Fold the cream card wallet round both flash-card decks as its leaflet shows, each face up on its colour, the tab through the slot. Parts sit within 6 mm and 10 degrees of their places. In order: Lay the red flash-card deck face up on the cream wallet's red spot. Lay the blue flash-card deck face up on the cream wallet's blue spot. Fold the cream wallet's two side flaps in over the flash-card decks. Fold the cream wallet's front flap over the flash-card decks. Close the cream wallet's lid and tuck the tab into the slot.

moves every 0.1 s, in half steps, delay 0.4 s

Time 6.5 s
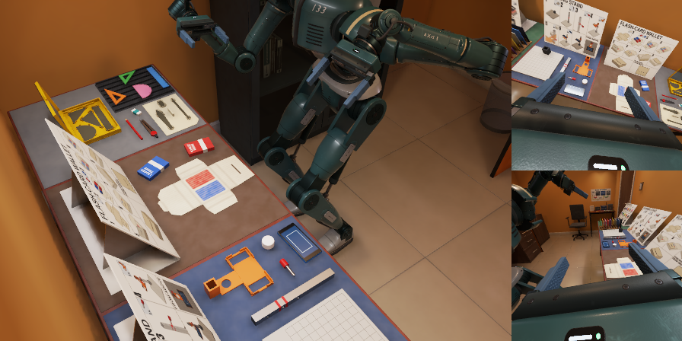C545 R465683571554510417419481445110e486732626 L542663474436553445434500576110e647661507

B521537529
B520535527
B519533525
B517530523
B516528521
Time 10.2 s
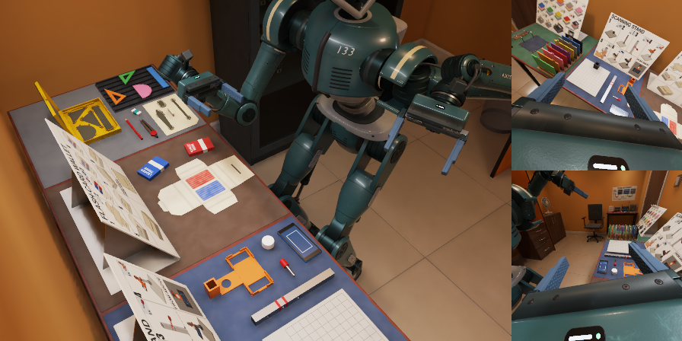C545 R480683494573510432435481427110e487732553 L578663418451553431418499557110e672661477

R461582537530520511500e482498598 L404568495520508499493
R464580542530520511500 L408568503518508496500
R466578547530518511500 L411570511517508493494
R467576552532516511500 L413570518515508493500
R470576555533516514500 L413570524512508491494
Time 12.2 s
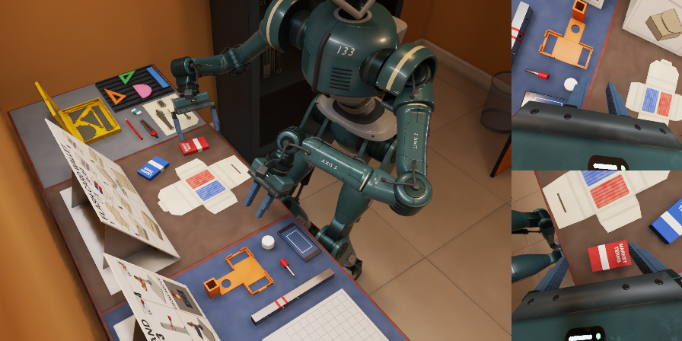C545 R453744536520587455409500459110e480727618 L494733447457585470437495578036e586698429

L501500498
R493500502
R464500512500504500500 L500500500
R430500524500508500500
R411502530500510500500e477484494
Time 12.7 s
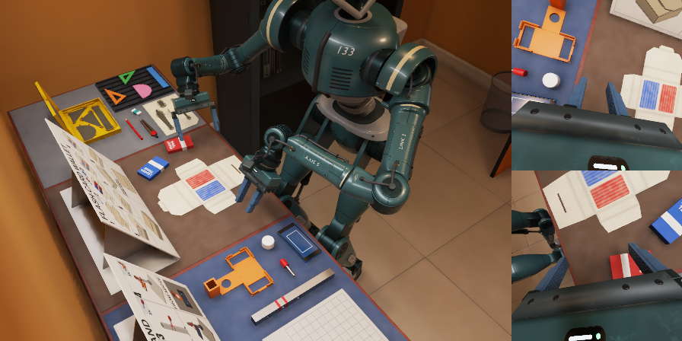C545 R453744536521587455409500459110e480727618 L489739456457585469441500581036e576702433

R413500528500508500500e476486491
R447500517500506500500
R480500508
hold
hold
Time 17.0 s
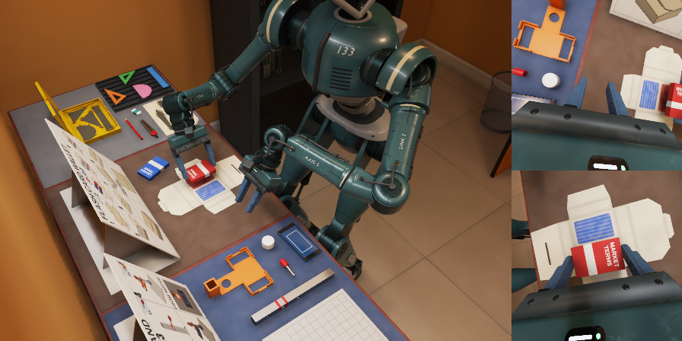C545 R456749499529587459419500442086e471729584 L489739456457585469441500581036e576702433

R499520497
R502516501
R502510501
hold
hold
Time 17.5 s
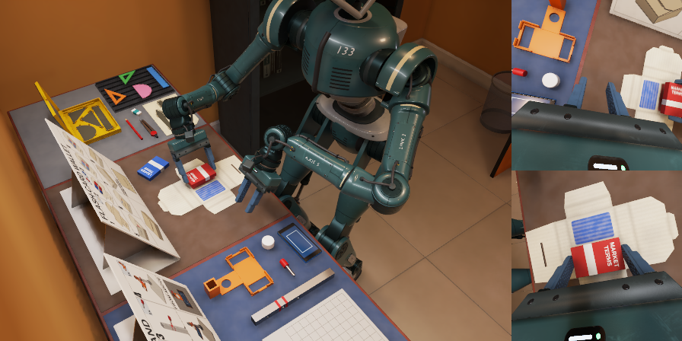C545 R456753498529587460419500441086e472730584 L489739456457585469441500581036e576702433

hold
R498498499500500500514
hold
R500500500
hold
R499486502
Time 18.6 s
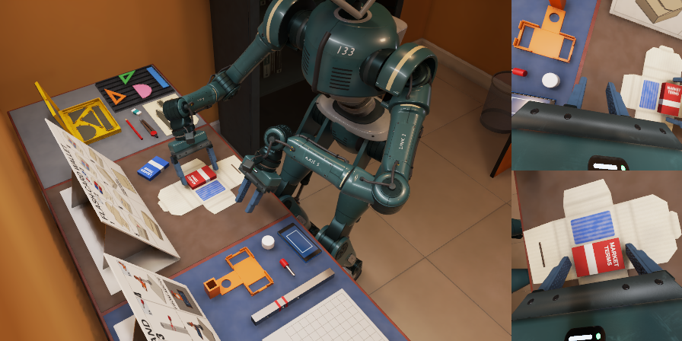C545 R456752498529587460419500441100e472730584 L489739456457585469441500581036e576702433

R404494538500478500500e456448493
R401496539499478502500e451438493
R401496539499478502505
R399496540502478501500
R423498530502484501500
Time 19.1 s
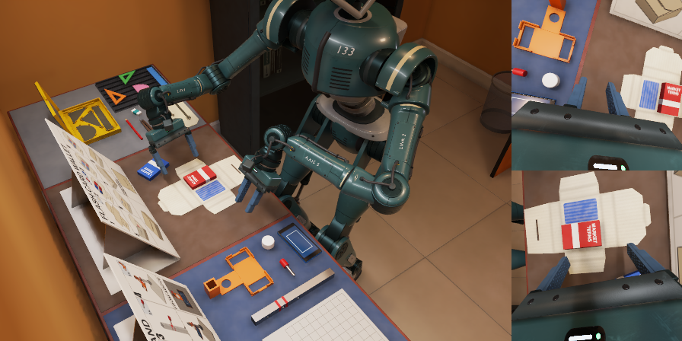C545 R439745505535586464428501431105e464722582 L489739456457585469441500581036e576702433

R463498514
R492502504
hold
hold
R500500500
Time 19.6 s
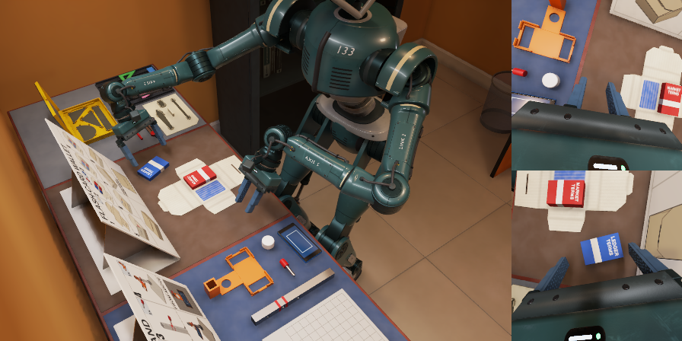C545 R416744514541586470441500420110e453705575 L489739456457585469441500581036e576702433

hold
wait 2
R506514489500498500500
R509530480
R512536479500498500500
R511534483
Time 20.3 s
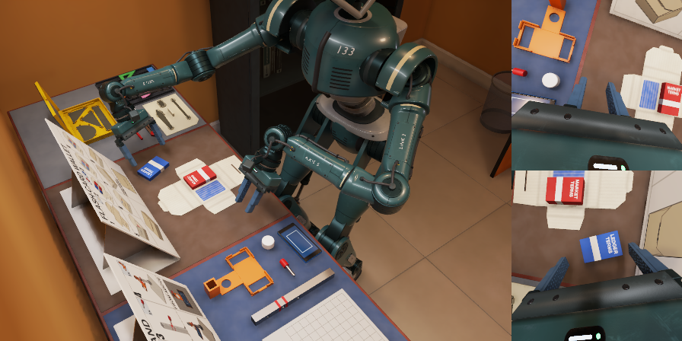C545 R416744514540587470440500420110e453705575 L489739456457585469441500581036e576702433

R510532489
R509528493
R506518496
hold
hold
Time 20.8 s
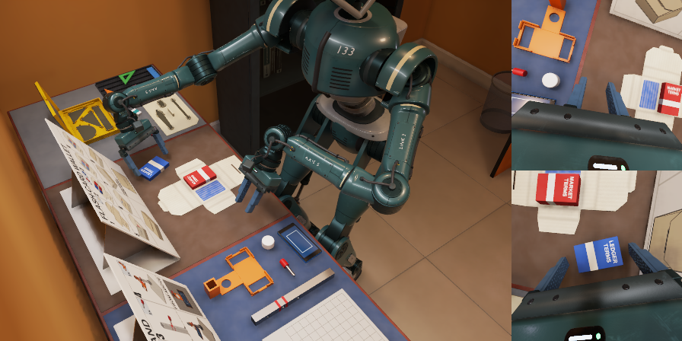C545 R418752509541586471442500419110e454706572 L489739456457585469441500581036e576702433

R500500500500500500470
hold
hold
hold
hold
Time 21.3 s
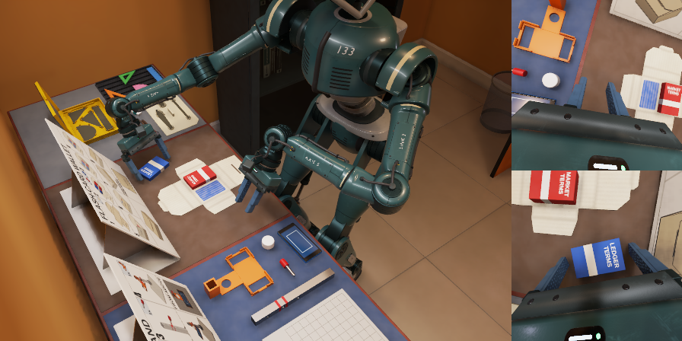C545 R419755509541587471441500419109e455708572 L489739456457585469441500581036e576702433

hold
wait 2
R500472500
R505446498
R521444488500504500500
R542464479500510500500
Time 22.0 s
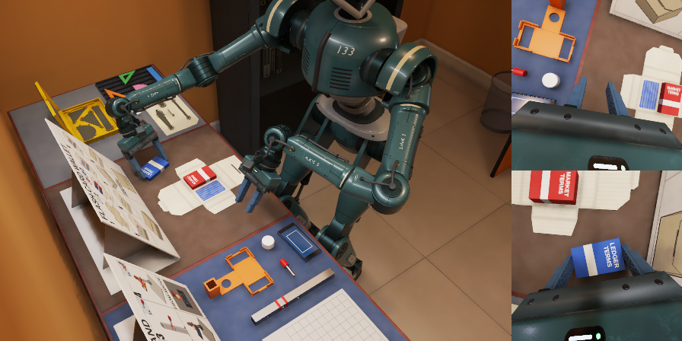C545 R419755509541587471441500419086e455708572 L489739456457585469441500581036e576702433

R565486468500514500500e521542518
R581496459498518499500e531552515
R588504455499520497500
R591504454499520497500
R591506454499520497500
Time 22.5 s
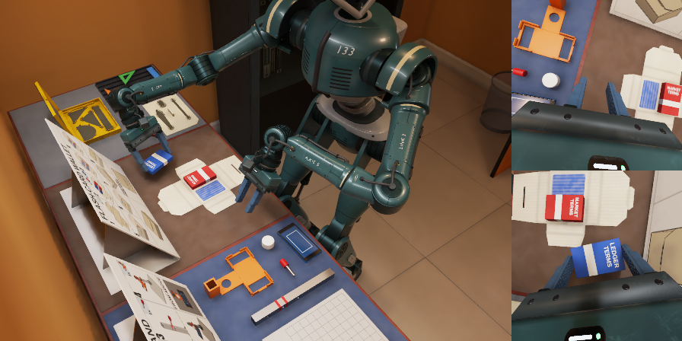C545 R425745506539587469438500422086e455709575 L489739456457585469441500581036e576702433

R586506456500518500500
R577508462500514500500e531532492
R567508467498510499500e530528487
R561510471499508497500
R556510473500506500500
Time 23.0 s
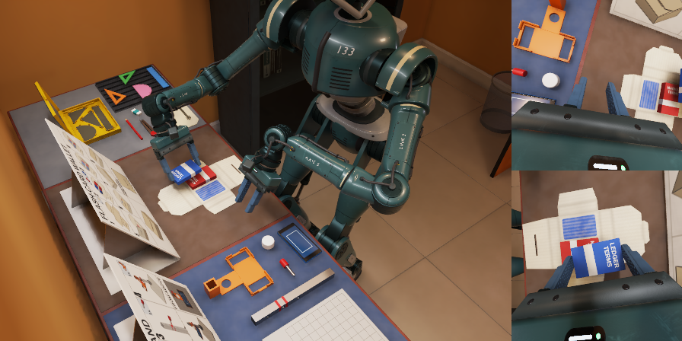C545 R448746494533587462425500434086e463721578 L489739456457585469441500581036e576702433

R534508482500504500500
R513502494
hold
hold
hold
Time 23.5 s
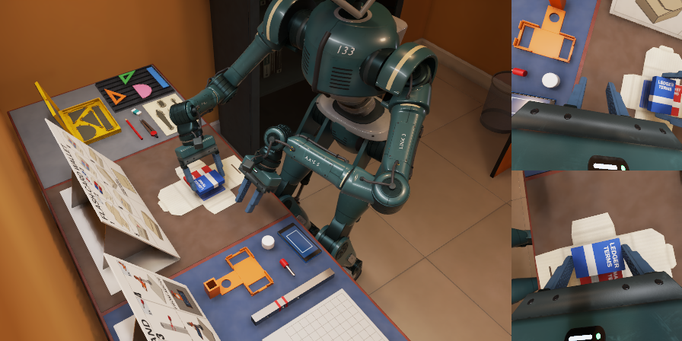C545 R465748486530587460420500440086e470727575 L489739456457585469441500581036e576702433

R500512500
R500522500
R499526502
R500522500
R500516500
R500508500
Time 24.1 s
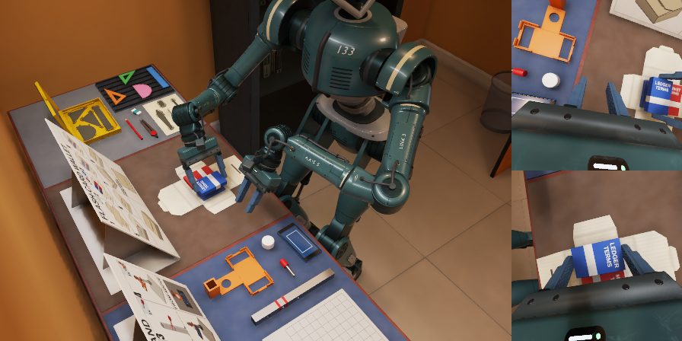C545 R465749486530586460419500441086e471728575 L489739456457585469441500581036e576702433

hold
hold
R500500500
hold
R500500500500500500524
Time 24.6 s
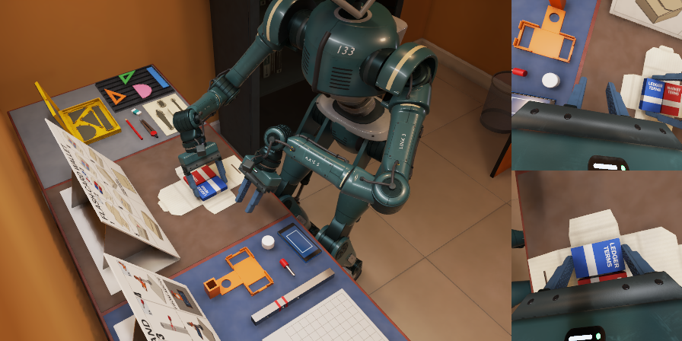C545 R465754486530586460419500441086e472729576 L489739456457585469441500581036e576702433

hold
hold
hold
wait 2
R497500503
R484500520
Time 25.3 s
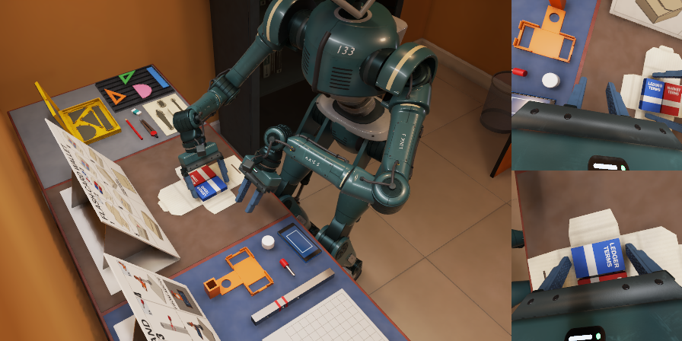C545 R465754486530586460419500441105e472729576 L489739456457585469441500581036e576702433

R471498539
R466498547e494498536
R466498547e494498534
R463498549e492494535
R463498549e491492537
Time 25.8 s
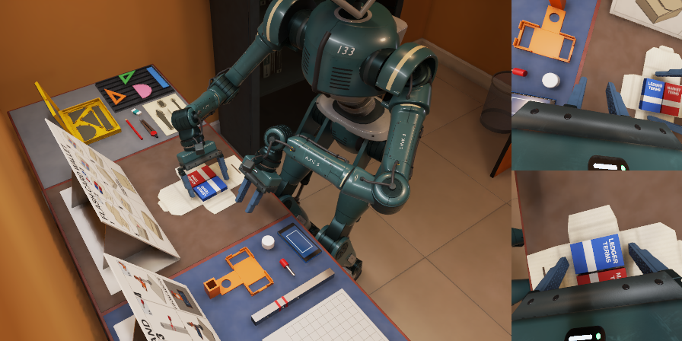C545 R463754489530586460419500441110e471729578 L489739455457585469441500581036e576702433

R464498547e492492535
R468500542e493492531
R478504532e498494523
R486508521
R493512508
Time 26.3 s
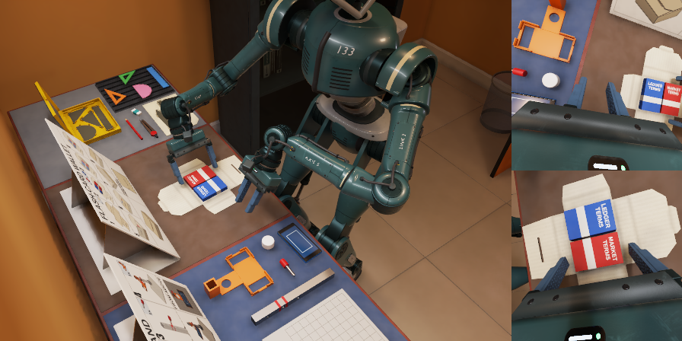C545 R454754502530586459419500441110e469728587 L489739456457585469441500581036e576702433

R497514503
hold
hold
R500502500502500501482
hold
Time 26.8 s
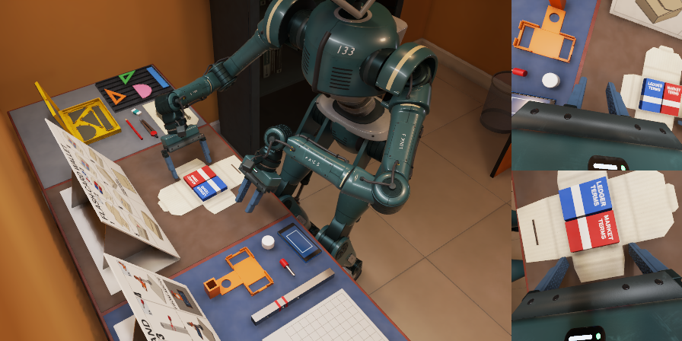C545 R449755507530586459419500441110e469726593 L489739456457585469441500581036e576702433

hold
R501502498
hold
hold
R501500498
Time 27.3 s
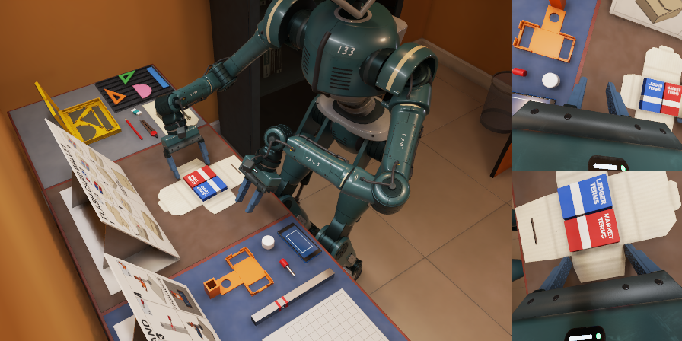C545 R449756508530587460419501441096e469726593 L489739456457585469441500581036e576702433

R500500500
R502498505
R506498513
R512500526
R515500535
R516500540
R516500538
R513500530
R510500520
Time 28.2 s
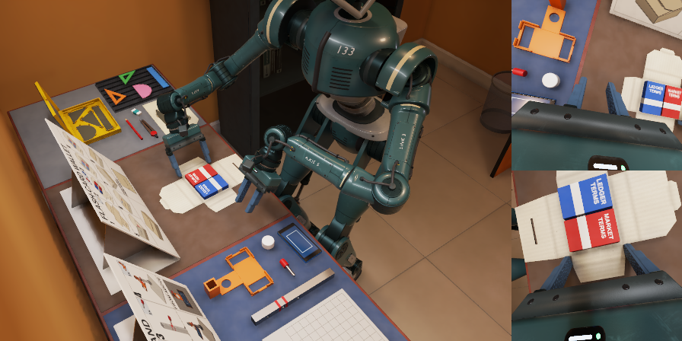C545 R451756511530587460419500441095e470727598 L489739456457585469441500581036e576702433

R505500510
hold
hold
R500500500500500500514 L483502541501502503500
R500494500 L466504583505502504500
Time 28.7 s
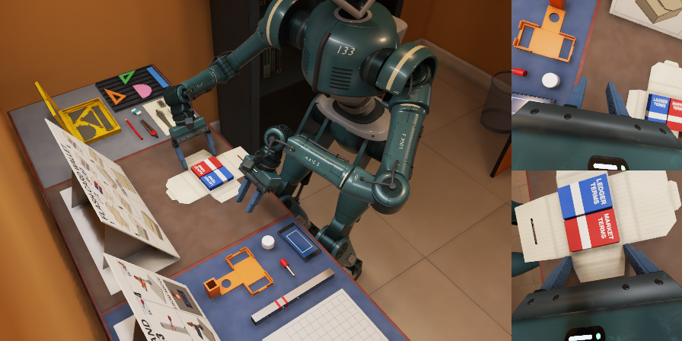C545 R454756519530587460419500441095e472726605 L489739456457585469441500581036e576702433

R496476501 L459512602507502505500
R491458501498502499500e489494494 L462524595507500505500
R492464499498514499495 L467546580505500504500
R492482497501526498488 L472562566503502503500
R492496499501532498500 L483546541
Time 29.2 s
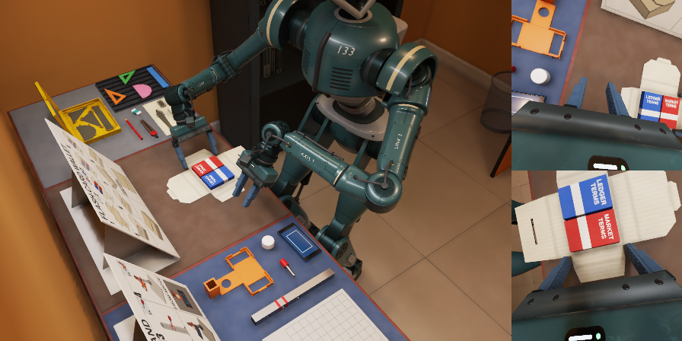C545 R455755519530587460419500441106e472726606 L486739464456585471441497581036e571704436

R490498499501534498494
R492498499499536497500 L501502503502500501500
R492498499499536497493 L502500501
R492500499501536498500
R490498499501536498494e518514502
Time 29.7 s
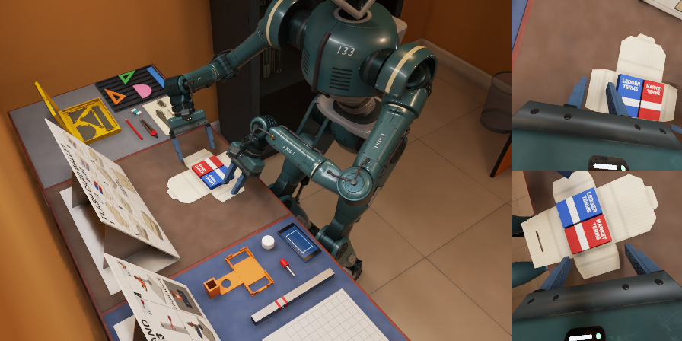C545 R452749519523586455410501457093e472726607 L478750483453584474442493581036e560711447

R490498499501536498500
R489500500501536498494
R489500500499536497500
R489500500499536497494
R489502500501536498500
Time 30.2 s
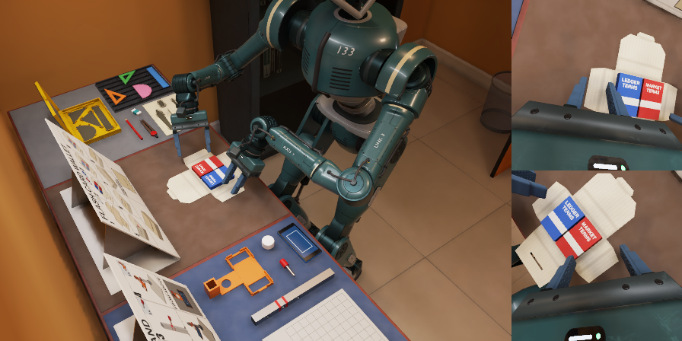C545 R450748519510586450401503485079e476728609 L478750483453585475442492581036e560712447

R489502500501536498494
R489500500501534498500
R489500502501536498494e517516487
R490500503501536498500
R490502503501536498494
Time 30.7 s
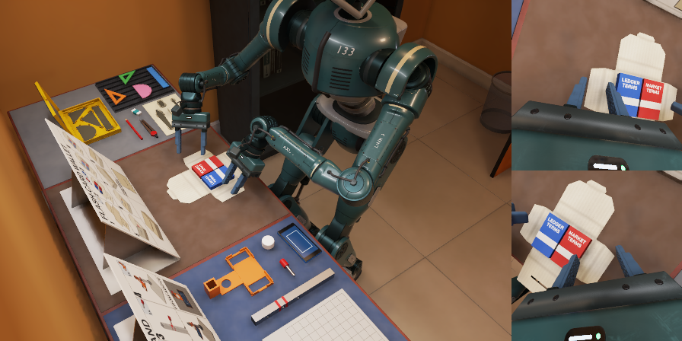C545 R447749519493586450403505522063e480732608 L478750483453585475442492581036e560711447

R489502502501534498500
R489500502501534498493
R490500503500536500500
R490500503501536498494e503506486
R490502503499534497500e492498493
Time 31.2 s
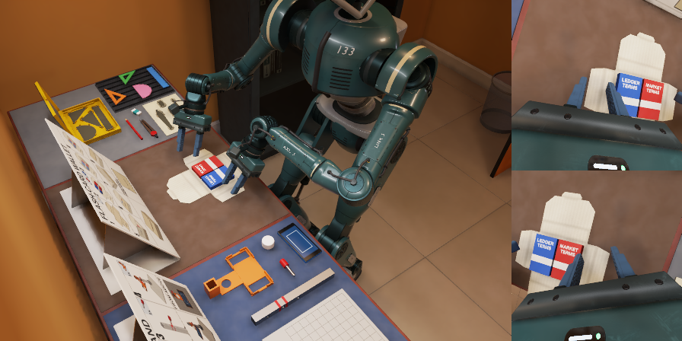C545 R444749519480587454413506549049e483734606 L478750483453585475442492581036e560711447

R490500503501532498500e484492498
R493500502500522500500e488494498
hold
hold
hold
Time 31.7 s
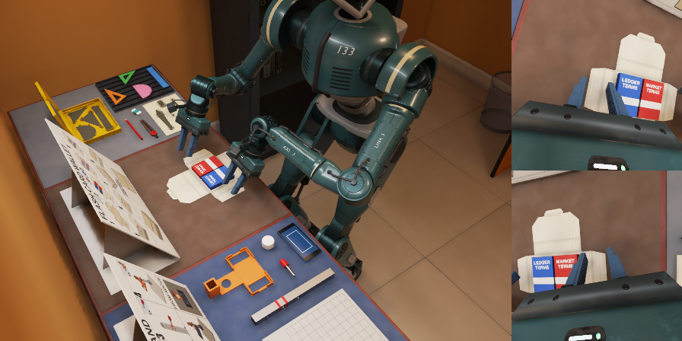C545 R441749520468587462433508574035e484736602 L478750483453585475442492581036e560711447

hold
R501514498e494492511 L499510497
R501526498e489488519 L499522496
R501532498500502500500e495492515 L499528496
R501528496 L499524497
R501522496 L498520499
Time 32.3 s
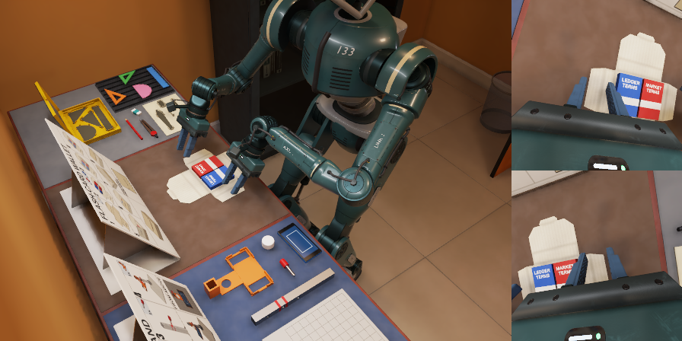C545 R440749520465587466441508580035e483735602 L478750483453585475442492581036e560712447

R501516496 L497514501
R505508493 L495508507
R508508488 L492508510
R509508486 L491508514
R510508484 L488506515
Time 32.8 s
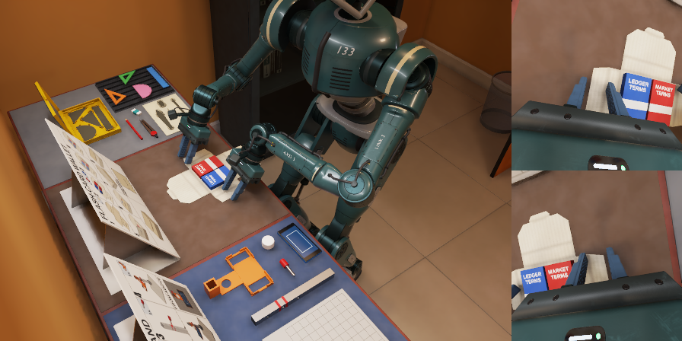C545 R441756519464587466442508581036e482734605 L478756482453585475442492581036e561713447

R508506488
R505504491 L493502508
R505498493 L496498505
R504494495 L496492505
R503490497495498496500 L497488503503502503500
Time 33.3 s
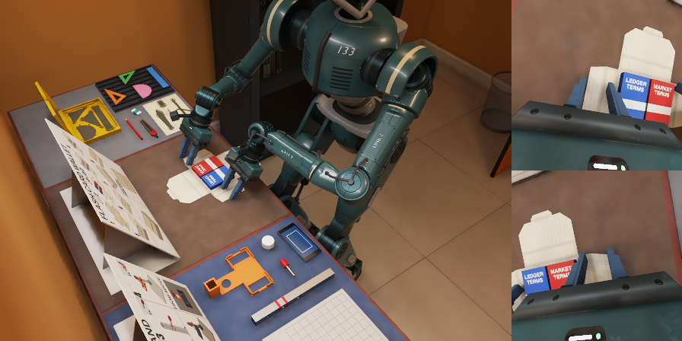C545 R442756518463587467442506581037e482735603 L477756484454584473442494581037e559714449

R503488499 L499488502505502504500
R496494505495500496500 L503494497507502505500
R492502510495500496500 L508502490505500504500
R495512509 L505510491
R499514504 L501514496
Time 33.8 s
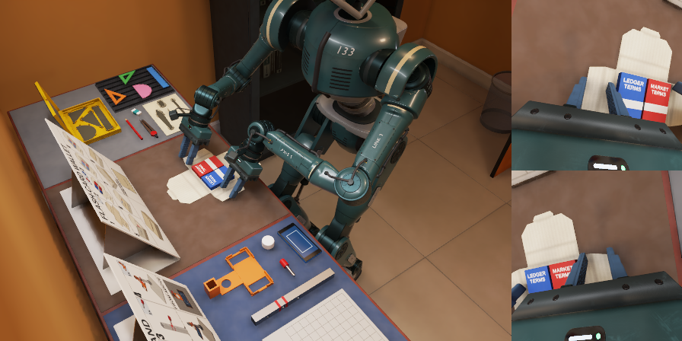C545 R442754518465587466442508581036e482735603 L477754484453585475442492581036e560713448

R500510500 L500510500
R500508500 L500506500
hold
hold
hold
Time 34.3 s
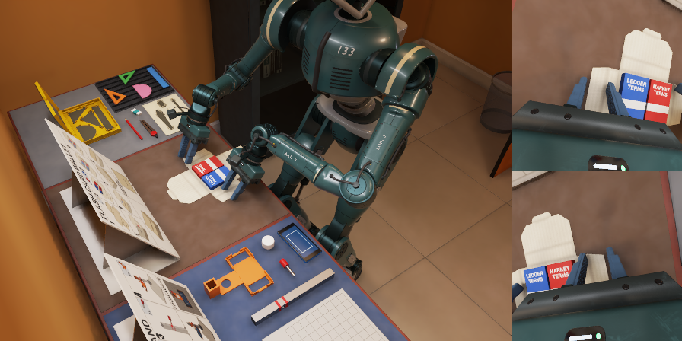C545 R441755519466587464442511581035e483734605 L478755483451584477442489581036e562714447

R501506498503500499500 L500506500499500497500
R501506496506498502500 L499506502497500497500
R505506493 L496506505497500497500
R506504489 L494506511499500497500
R509504486 L491506514
R507504487 L491506514
R505504491
hold
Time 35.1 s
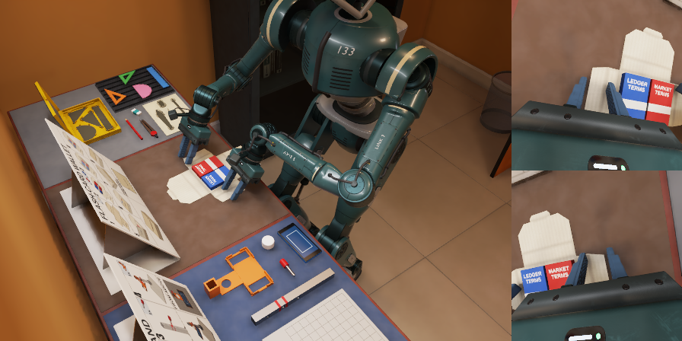C545 R441756519464587466441507581036e482734604 L478756483452584474442492581037e561714448

hold
hold
hold
R505500493 L495500509
R505496493 L495496509
R505490493 L495490509
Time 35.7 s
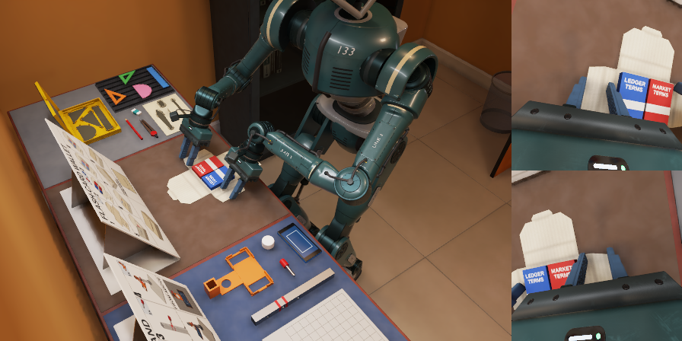C545 R442756518464587466441507581037e482735603 L477756484454584473441494581037e559713449

R505484493 L495484509505502504500
hold
hold
R506500496497500497500 L495498507
hold
hold
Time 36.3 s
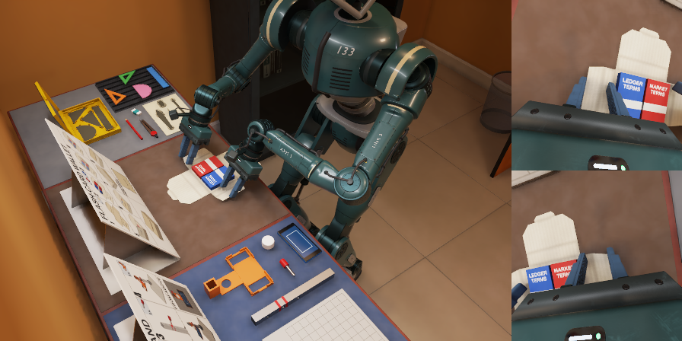C545 R442754517464587467441507581037e481735602 L477754484454585474441493581037e559713449

hold
R506494494 L495494509
R507488492497498497500 L494488511503502503500
R510486491495498496500 L492484512505502504500
R510488489 L491486514
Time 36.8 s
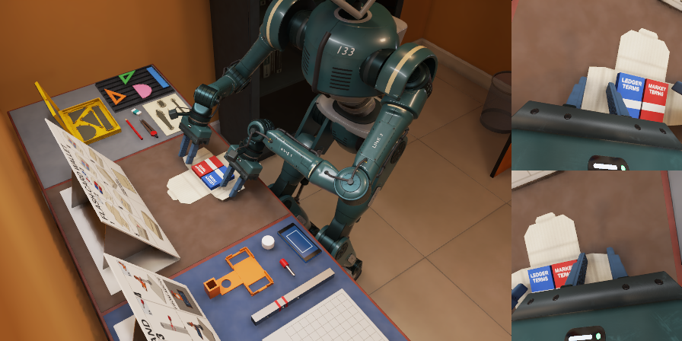C545 R442754517464587466442508581037e481734602 L477754484453585474441492581037e559713448

R510490489 L491488514505502504500
R508492488497498497500e492494499 L492490512
R500498500e483484517 L503496499
R490504516497500497500e487484529 L512504485
R487518519 L513518481
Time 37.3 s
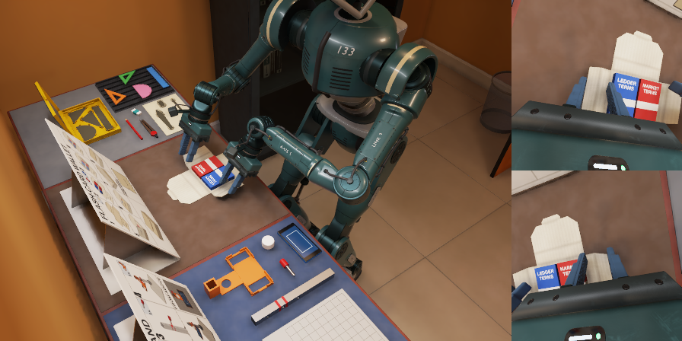C545 R443750516465587465442509581037e480734601 L476750485452584476442490581037e558712449

R491526514 L508528488
R495522507 L505522493
hold
L500500500
hold
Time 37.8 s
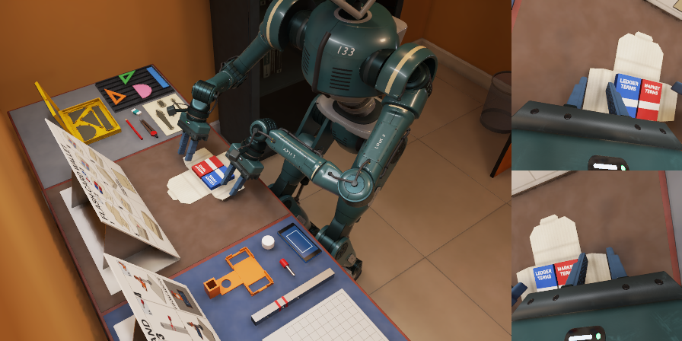C545 R441752518467587463441512580035e479732605 L477752483451584477442489581036e561712447

hold
R502502494 L499502504500498500500
R506504489500498500500 L496504505
R506504489 L495502507
R505498491 L495498507
R505494493 L496494505502500501500
R504492495498500499500 L496490505
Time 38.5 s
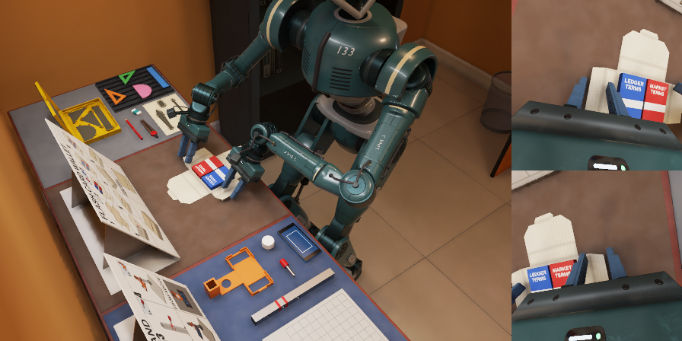C545 R441754518467587463441512580035e480732606 L478754483451584477442489581036e562713447

R506490494 L495488507
R508486490 L492486510501500503500
R511484487497498497500 L491484514503500503500
R512484485492498493500 L488482515509502505500
R512486483485500488500 L488484517516506510500
